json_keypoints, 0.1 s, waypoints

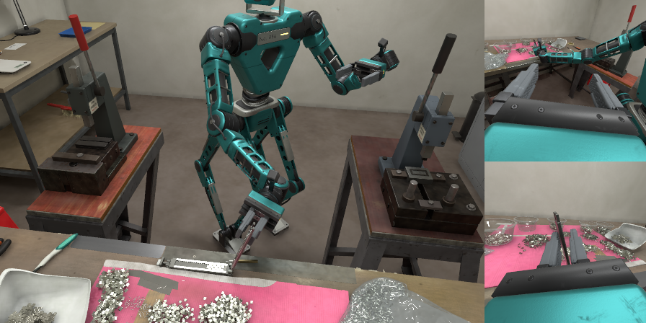R 649 -544 873, 49 -86 11, -85 -44 30, 20. L 405 83 1018, 3 -100 -7, -100 -2 -5, 94. Camera 1088 -892 1464, -65 50 -57, 60 80 1
{"right": {"points": [590.2, -440.5, 859.7, 666.1, -535.3, 866.5, 632.2, -553.1, 878.5]}, "left": {"points": [401.7, 202.3, 1026.5, 348.0, 81.3, 1015.1, 461.8, 83.9, 1021.1]}}

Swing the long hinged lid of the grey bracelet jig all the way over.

{"right": {"points": [593.1, -434.2, 851.7, 681.5, -517.8, 851.0, 654.1, -537.4, 872.4]}}
